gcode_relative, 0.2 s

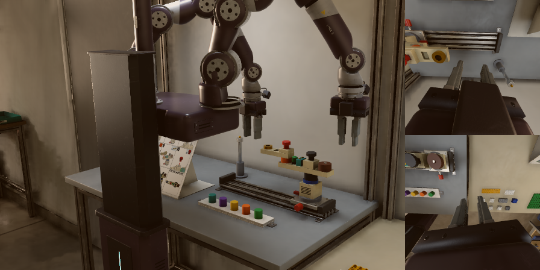R 250 -490 282, 0 0 -100, 22 -98 0, 25. L 346 -74 219, 0 -1 -100, 17 99 -1, 43. Base. Camera -913 -1080 623, 69 69 -24, 70 -71 -3

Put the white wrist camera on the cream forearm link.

T1 G91 G1 X0.5 Y0.1 Z0.0
T2 G91 G1 X10.3 Y46.3 Z-11.2 A0.1 B0.0 C15.2 S43.2
